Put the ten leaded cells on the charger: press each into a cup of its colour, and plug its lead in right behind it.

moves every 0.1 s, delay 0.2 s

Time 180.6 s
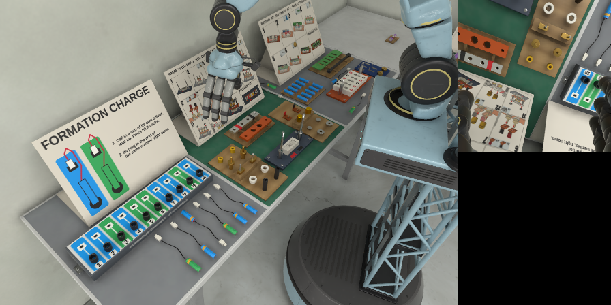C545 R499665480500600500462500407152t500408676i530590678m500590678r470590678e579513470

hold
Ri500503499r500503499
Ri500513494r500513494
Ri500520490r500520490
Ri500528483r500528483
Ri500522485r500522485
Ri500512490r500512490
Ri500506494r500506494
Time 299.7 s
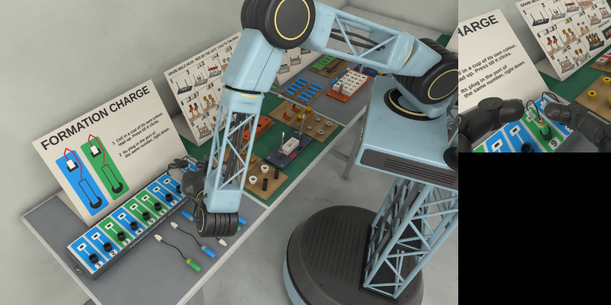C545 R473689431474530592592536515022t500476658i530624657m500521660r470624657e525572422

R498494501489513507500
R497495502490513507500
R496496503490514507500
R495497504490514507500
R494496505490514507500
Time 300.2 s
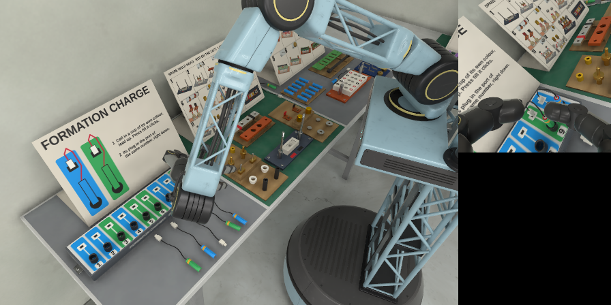C545 R473686431492545589586548484022t500476658i530624657m500521660r470624657e525568431

R494496506490514507500
R493497506490514508500e499494522
R493497507490514508500
R493497508490514508500
R493498507491514508500
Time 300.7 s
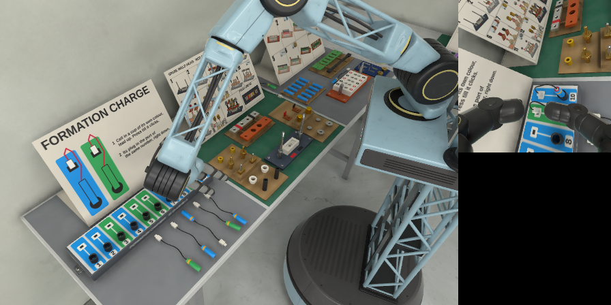C545 R470685434506561579571553454022t500476658i530624657m500521660r470624657e525565441

R493498507491514507500
R493499508491514507500
R493498509491515508500
R494498507491515508500
R494498506491514508500
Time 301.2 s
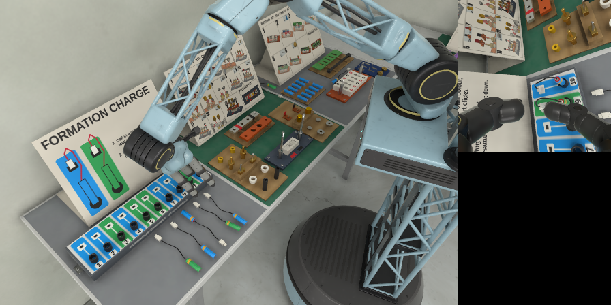C545 R466684438516574565547553429022t500476658i530624657m500521660r470624657e526562450

R495498507492514508500
R495499507492515508500
R496500506491515508500
R496500506491515508500e505494523
R497501506492515508500
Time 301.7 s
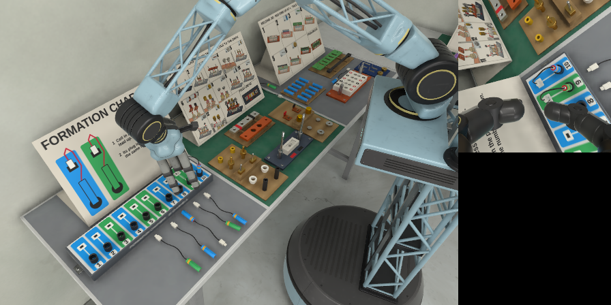C545 R463684440519585548517545413022t500476658i530624657m500521660r470624657e528558460

R497503506492515508500
R497504505492514507500
R497504505492515507500
R497505505492515508500
R497506505492515508500
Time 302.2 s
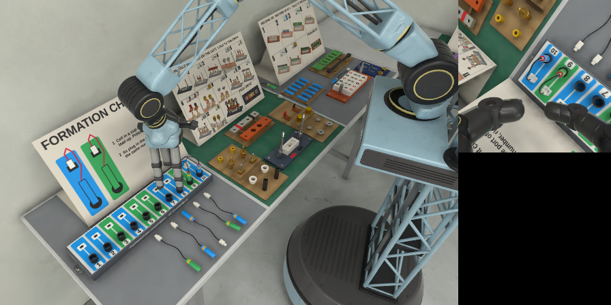C545 R461686443518594530486533407022t500476658i530624657m500521660r470624657e531555470

R498506505492515508500
R497507506492515507500
R498508506492515507500
R498508505492515508500
R499507505492515508500
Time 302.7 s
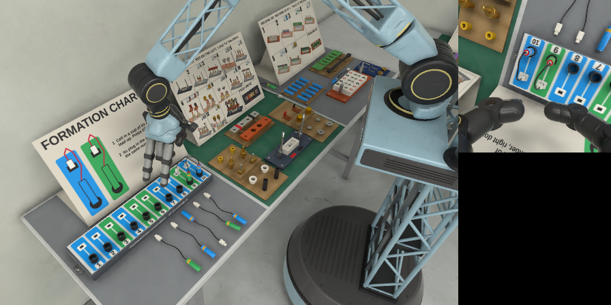C545 R460690445510599513456516412022t500476658i530624657m500521660r470624657e535552478

R499507505492515507500e508496518
R499507505494512505500
R499505503496507504500
R500502501498503502500
hold
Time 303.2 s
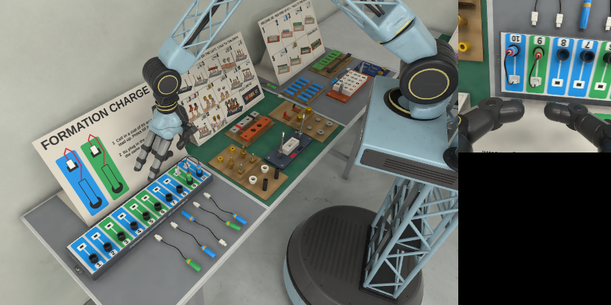C545 R459694447501600501436501423022t500476658i530624657m500521660r470624657e538550484

hold
hold
R500502500499499500500
R500505500499496501500
R499510500499493501500
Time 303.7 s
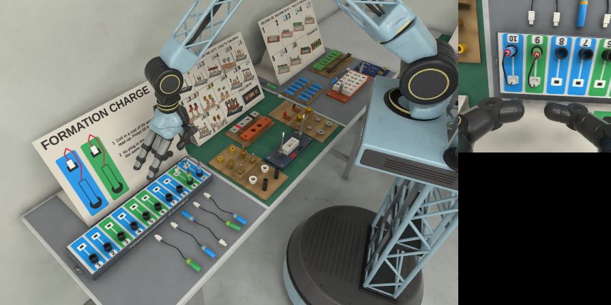C545 R459694447500600500436500423022t500476658i530624657m500521660r470624657e538550485

R499512500499491501500
R498513501499491501500
R498513501499491501500
R499515500499492501500
R500517500499494500500
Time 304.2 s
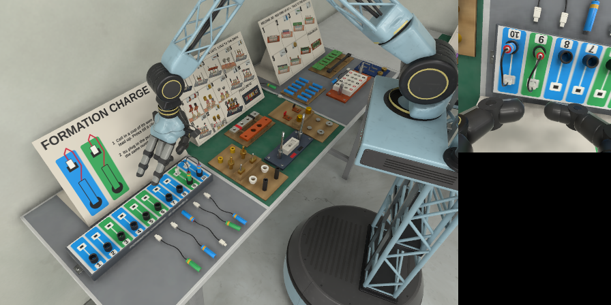C545 R458700447499600498448498414022t500476658i530624657m500521660r470624657e536554488

R501518500
R500519500
R499516500500503501500
R500513501500506501500
R500510501500509501500
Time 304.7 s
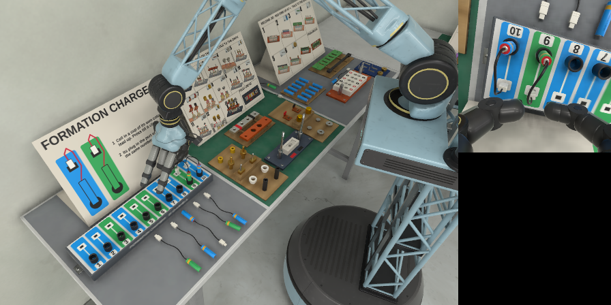C545 R458710447499600497452497413022t500476658i530624657m500521660r470624657e532560488

R500508500500509500500
R500506500500507500500
R500504500500505500500
R500502500500503500500
hold
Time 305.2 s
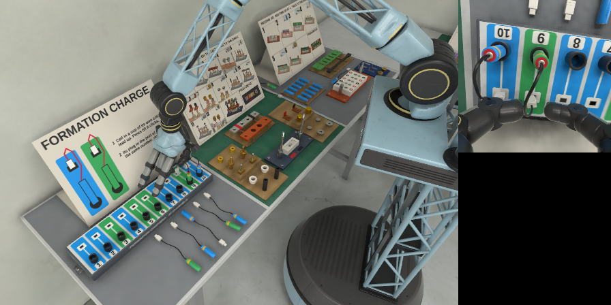C545 R458714447498600497440497420022t500476658i530624657m500521660r470624657e530561486

hold
Rt500500499
Rt500502499m500499500
R500501500500501500500t500505500m500495500
R500502501
R500502500500501501500m500495500
R500501500t500504500m500495500
